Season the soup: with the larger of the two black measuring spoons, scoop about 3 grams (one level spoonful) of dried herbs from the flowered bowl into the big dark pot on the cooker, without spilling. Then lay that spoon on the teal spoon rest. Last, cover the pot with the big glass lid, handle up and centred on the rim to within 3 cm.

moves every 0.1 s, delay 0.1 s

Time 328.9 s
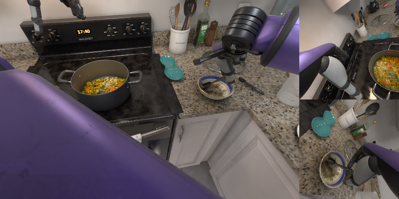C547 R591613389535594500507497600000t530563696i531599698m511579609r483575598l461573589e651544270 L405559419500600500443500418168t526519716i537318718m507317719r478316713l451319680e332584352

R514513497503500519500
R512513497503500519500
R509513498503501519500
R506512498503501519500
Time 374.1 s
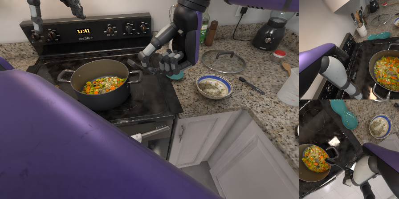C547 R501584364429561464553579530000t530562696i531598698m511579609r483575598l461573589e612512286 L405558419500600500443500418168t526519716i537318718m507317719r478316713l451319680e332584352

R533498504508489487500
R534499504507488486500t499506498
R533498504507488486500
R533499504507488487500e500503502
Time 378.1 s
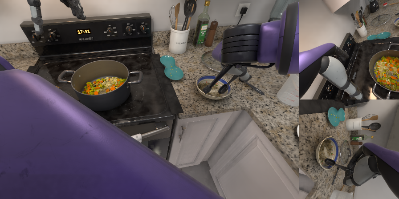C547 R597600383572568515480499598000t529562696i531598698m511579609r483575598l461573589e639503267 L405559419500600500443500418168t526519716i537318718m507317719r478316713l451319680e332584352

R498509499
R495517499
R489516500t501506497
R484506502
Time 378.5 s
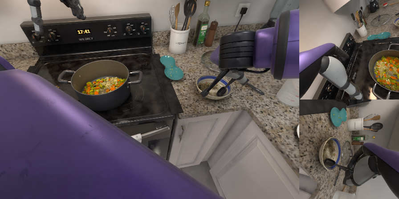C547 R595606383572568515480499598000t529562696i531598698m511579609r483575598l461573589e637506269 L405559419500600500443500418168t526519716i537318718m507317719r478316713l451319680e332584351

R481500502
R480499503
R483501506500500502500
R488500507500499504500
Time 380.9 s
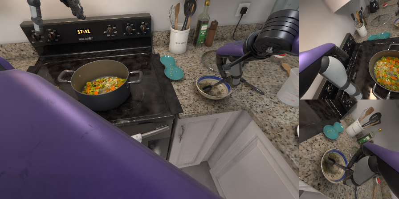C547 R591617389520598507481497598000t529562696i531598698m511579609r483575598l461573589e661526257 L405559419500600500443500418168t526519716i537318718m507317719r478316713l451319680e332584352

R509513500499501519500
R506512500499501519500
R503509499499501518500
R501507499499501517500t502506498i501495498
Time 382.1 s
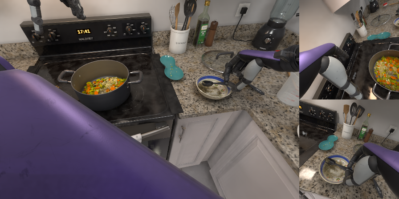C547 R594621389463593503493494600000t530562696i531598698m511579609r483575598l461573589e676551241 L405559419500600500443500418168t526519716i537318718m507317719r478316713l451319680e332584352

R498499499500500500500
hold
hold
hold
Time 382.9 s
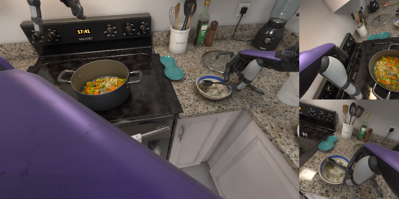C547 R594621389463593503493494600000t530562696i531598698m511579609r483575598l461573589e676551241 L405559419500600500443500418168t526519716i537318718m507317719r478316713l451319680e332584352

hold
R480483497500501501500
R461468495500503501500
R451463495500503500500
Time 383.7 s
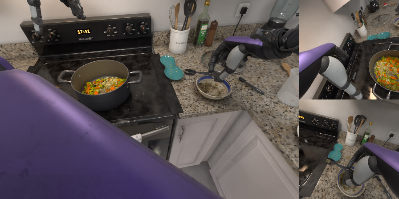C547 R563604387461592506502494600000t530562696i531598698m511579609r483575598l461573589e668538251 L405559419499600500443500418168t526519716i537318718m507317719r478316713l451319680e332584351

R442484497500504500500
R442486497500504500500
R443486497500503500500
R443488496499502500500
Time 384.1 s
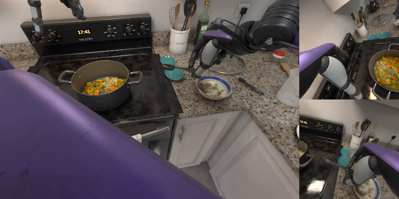C547 R539598387462592509509494599000t530562696i531598698m511579609r483575598l461573589e655531264 L405560419499600500443500418168t526519716i537318718m507317719r478316713l451319680e332585351

R442489494499502500500
R442491493499502501500
R443493492498502501500
R444494491497502502500e463497524
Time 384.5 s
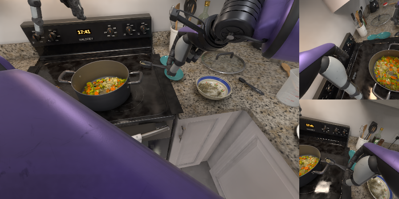C547 R514595384462592507513498599000t530562696i531598698m511579609r483575598l461573589e639526276 L405560419499600500443500418168t526519716i537318718m507317719r478316713l451319680e332585352

R445495489495502503500
R448497488493504503500
R452495489491505504500
R456497488488506506500
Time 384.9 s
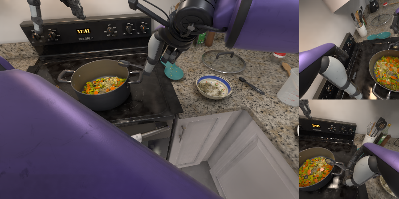C547 R491592379458591499520510597000t530562696i531598698m511579609r483575598l461573589e621522285 L405559419499600500443500418168t526519716i537318718m507317719r478316713l451319680e332584352

R460499488486508507500
R466499488486509508500e474507512
R472499488486509508500e480495506
R479498488486510508500
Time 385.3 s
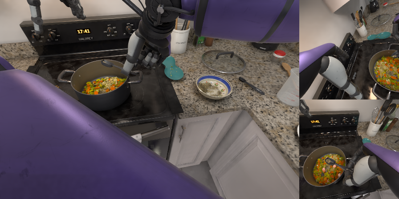C547 R475592373447583485530535589000t530562696i531598698m511579609r483575598l461573589e608520290 L405559419499600500443500418168t526519716i537318718m507317719r478316713l451319680e332584352

R484498489487511508500
R487499489487511508500
R488500489487511508500e497508503
R487499490487511508500e495500502
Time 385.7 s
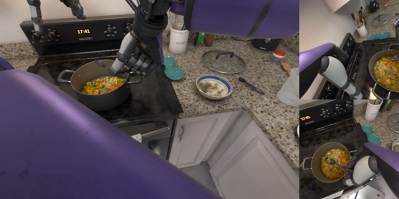C547 R467592368434572480540557572000t530562696i531598698m511579609r483575598l461573589e604522291 L405559419500600500443500418168t526519716i537318718m507317719r478316713l451319680e332584351

R487497491487510508500e497508503
R488497491486510508500e501517503
R490498491486511508500e502522504
R489498491487510509500e504524504
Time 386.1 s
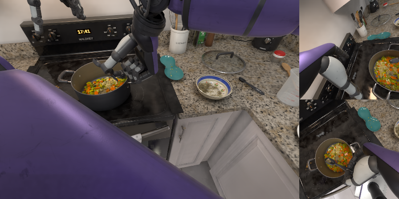C547 R461590364421558479542575550000t530562696i531598698m511579609r483575598l461573589e603524292 L405559419500600500443500418168t526519716i537318718m507317719r478316713l451319680e332584351

R488497491487509510500e504518503
R489497493486509510500e504511501
R490496495486509510500
R491497495487508511500
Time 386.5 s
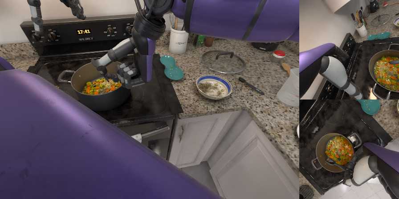C547 R455588362411541482536590526000t530562696i531598698m511579609r483575598l461573589e604527292 L405559419500600500443500418168t526519716i537318718m507317719r478316713l451319680e332584352

R491496495487507512500
R491496495487507512500
R491496496486507512500
R492496498486506512500e508526499
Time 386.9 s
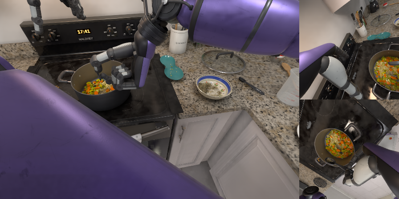C547 R450585360403521487521598502000t530562696i531598698m511579609r483575598l461573589e607539293 L405559419500600500443500418168t526519716i537318718m507317719r478316713l451319680e332584352

R494496499486506513500e508523499
R494495500487506513500
R494497499487505513500
R495495500487505514500
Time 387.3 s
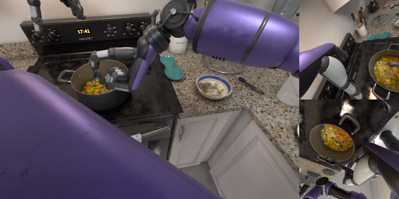C547 R447582361400500494502598479000t530562696i531598698m511579609r483575598l461573589e610549292 L405559419500600500443500418168t526519716i537318718m507317719r478316713l451319680e332584352

R495496500487506514500e506538497
R496497499487506514500e508532495
R496496499488506514500e507538494
R496498500488506513500e505544493
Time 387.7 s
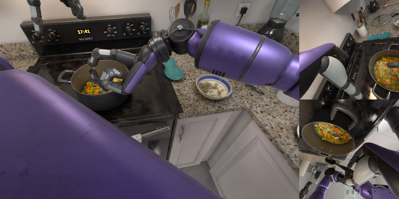C547 R445579362402480506479589460000t530562696i531598698m511579609r483575598l461573589e614562291 L405559419500600500443500418168t526519716i537318718m507317719r478316713l451319680e332584352

R496498500488506513500
R498498499493503508500
R500499498498501503500
R500498499
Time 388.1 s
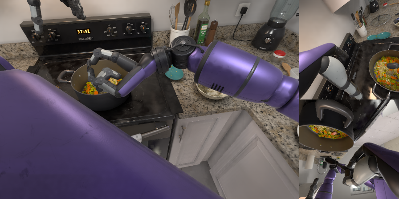C547 R444577363406469515466581452000t530562696i531598698m511579609r483575598l461573589e615572289 L405559419500600500443500418168t526519716i537318718m507317719r478316713l451319680e332584352

hold
hold
hold
hold
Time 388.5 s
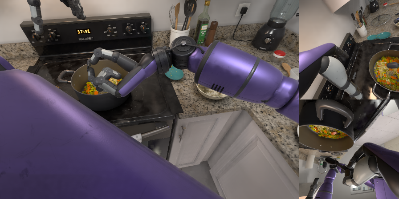C547 R444577363406469515466581452000t530562696i531598698m511579609r483575598l461573589e615572289 L405559419500600500443500418168t526519716i537318718m507317719r478316713l451319680e332584352

R506500501505497494500
R513500503510495488500
R517499505512493486500
R516499504512493486500
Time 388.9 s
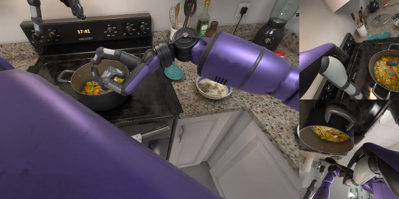C547 R449579363402481505480589460000t530562696i531598698m511579609r483575598l461573589e615562290 L405559419500600500443500418168t526519716i537318718m507317719r478316713l451319680e332584352

R514500505512494486500
R514500504512494485500
R517500506512494485500
R519500508511494485500
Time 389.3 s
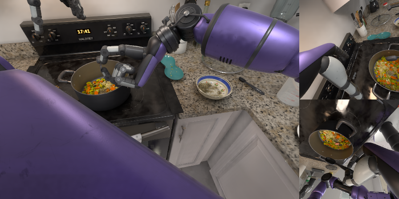C547 R456580365400501494503597477000t530562696i531598698m511579609r483575598l461573589e613546291 L405559419500600500443500418168t526519716i537318718m507317719r478316713l451319680e332584352

R522500511511495485500
R524500513512495485500e492469499
R527501515512495485500e491472499
R528502516512496485500e491475499
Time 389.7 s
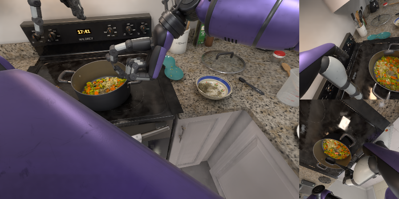C547 R467583371404523487524597495000t530562696i531598698m511579609r483575598l461573589e610531291 L405559419500600500443500418168t526519716i537318718m507317719r478316713l451319680e332584352

R529503518512496485500e490477499
R529501518512496485500
R530502517512497484500
R529503518512497484500
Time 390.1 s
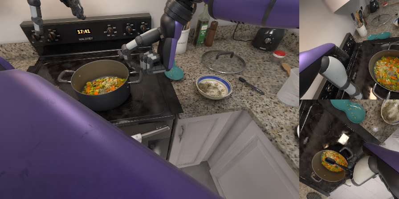C547 R481586379412546487544589514000t530562696i531598698m511579609r483575598l461573589e607519289 L405559419500600500443500418168t526519716i537318718m507317719r478316713l451319680e332584352

R530505520511497483500e489496502
R530506521511497483500e490501503
R530508521511498484500e491498502
R530508521512498484500e494503503
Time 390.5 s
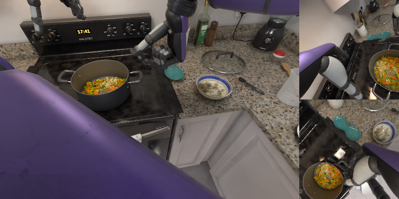C547 R495590389426567491561573531000t530562696i531598698m511579609r483575598l461573589e604514289 L405559419500600500443500418168t526519716i537318718m507317719r478316713l451319680e332584351

R530508521512498484500e495505503
R530510522511499484500e495513505
R531513523511500483500e495520507
R530516524511500483500e494523508
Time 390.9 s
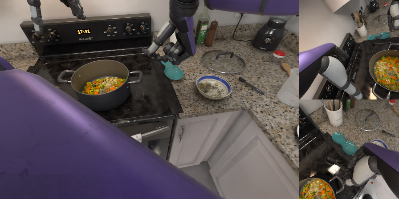C547 R510596400444583500575550544000t530562696i531598698m511579609r483575598l461573589e603516290 L405559419500600500443500418168t526519716i537318718m507317719r478316713l451319680e332584352

R530518525511501483500e493527509
R530522526511502483500i501494497e490531511
R529525527510503483500e487532510
R528526526510503484500e487539511
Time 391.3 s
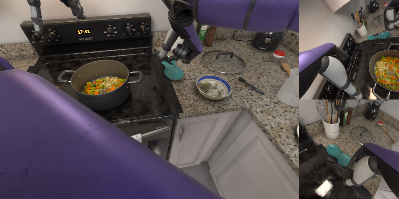C547 R525606413466593512584524549000t530562696i531598698m511579609r483575598l461573589e599525293 L405559419500600500443500418168t526519716i537318718m507317719r478316713l451319680e332584352

R525528522510503485500e489546510 Le497490501
R522530518509504486500e488546508
R517531515509504488500e486547508
R512531511508504489500e488547504
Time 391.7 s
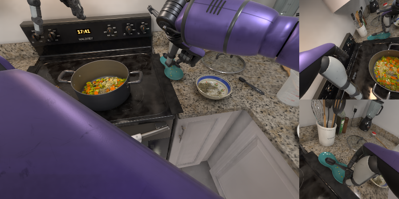C547 R536619424485596523588502547000t530562696i531598698m511579609r483575598l461573589e595542296 L405559419500600500443500418168t526519716i537318718m507317719r478316713l451319680e332584351

R507521505506503493500e491534503
R502507501
hold
hold
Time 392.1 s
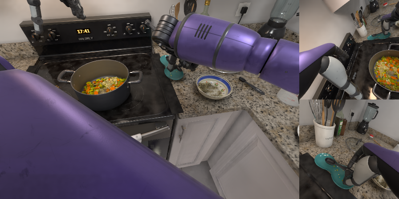C547 R538623425492596528589494545000t530562696i531598698m511579609r483575598l461573589e593548297 L405559419500600500443500418168t526519716i537318718m507317719r478316713l451319680e332584352

R500506499
R500512499501500500500
R499514498
R499512497502500501500
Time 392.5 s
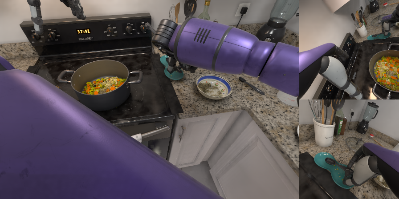C547 R539628425492595529589494545000t530562696i531598698m511579609r483575598l461573589e594550297 L405559419500600500443500418168t526519716i537318718m507317719r478316713l451319680e332584351

R499512498
R500512499501500501500
hold
R500501498
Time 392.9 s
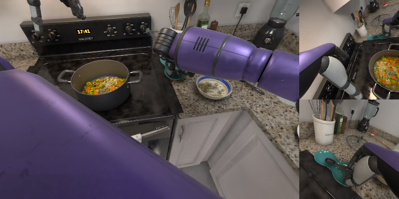C547 R538632425491595531589494545000t530562696i531598698m511579609r483575598l461573589e595553296 L405559419500600500443500418168t526519716i537318718m507317719r478316713l451319680e332584351

R500501498500500500500
hold
hold
hold
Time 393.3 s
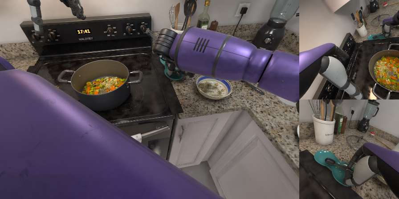C547 R538632425491595531589494545000t530562696i531598698m511579609r483575598l461573589e595553297 L405559419500600500443500418168t526519716i537318718m507317719r478316713l451319680e332584352

R500499499
hold
hold
hold
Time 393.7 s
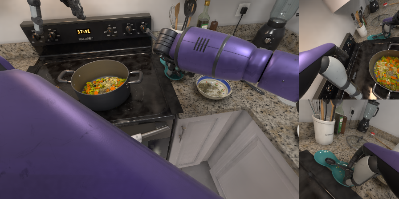C547 R538632425491595531589494545000t530562696i531598698m511579609r483575598l461573589e595553297 L405559419500600500443500418168t526519716i537318718m507317719r478316713l451319680e332584352

R500499498
hold
hold
R500499499
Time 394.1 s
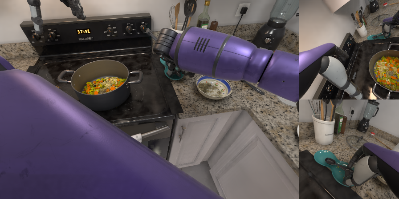C547 R539632425491595531589494545000t530562696i531598698m511579609r483575598l461573589e595553297 L405559419500600500443500418168t526519716i537318718m507317719r478316713l451319680e332584352

Rt500505498
Rt500502499i500498499
Rt500499500i500501500
Rt500498500i500502500
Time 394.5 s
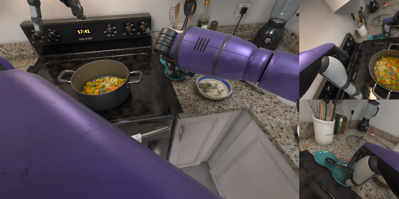C547 R539632425491595531589494545001t530561696i531598698m511579609r483575598l461573589e595553297 L405559419500600500443500418168t526519716i537318718m507317719r478316713l451319680e332584352

Rt500497500i500504500
Rt500496500i499504500
Rt500495500i499507500m500498507r500497504l501497504
Rt499498499i499506500m500497512r500495507l502496506
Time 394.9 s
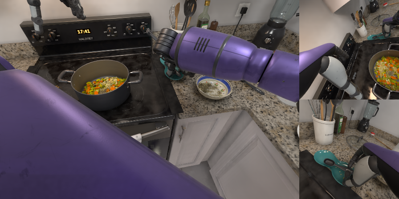C547 R539632425491595531589494545008t530557696i531603698m511578611r483574599l461572590e595553297 L405559419500600500443500418168t526519716i537318718m507317719r478316713l451319680e332584351

Rm500498515r500497511l501497509
Ri499503501r500499507l501499506
Rm500501508r500500504
R501492498m500500504r500500504l501500503
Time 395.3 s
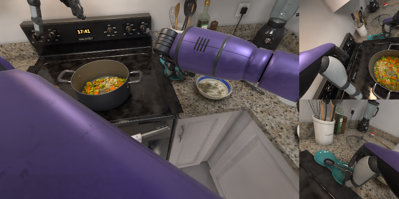C547 R539632425491595531589494545009t529556695i530607698m511576626r483571609l462569599e595553297 L405559419500600500443500418168t526519716i537318718m507317719r478316713l451319680e332584352

R502483497i500502501m500500504l501500503
R504473495i500499500r500500504l501500503
R507466493r500500503l501500503
R510462492
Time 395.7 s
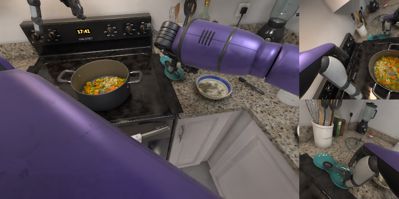C547 R541622424491594532589493544010t529556695i530609699m511575630r483571614l463568603e599547296 L405559419500600500443500418168t526519716i537318718m507317719r478316713l451319680e332584352

R511460491
R509471493
R503486496
hold
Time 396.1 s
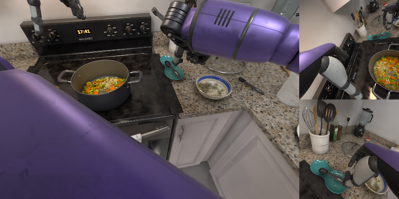C547 R545610421490594531589494545009t529556695i530609698m511575630r483571615l463568604e604540294 L405559419500600500443500418168t526519716i537318718m507317719r478316713l451319680e332584352

hold
hold
hold
hold
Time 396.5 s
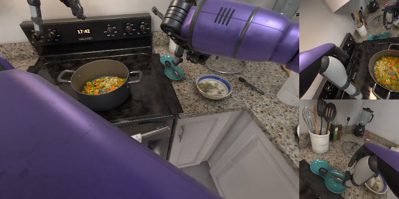C547 R544610421491595531589494545009t529556695i530609698m511575630r483571615l463568604e604540294 L405559419500600500443500418168t526519716i537318718m507317719r478316713l451319680e332584352

hold
hold
hold
hold
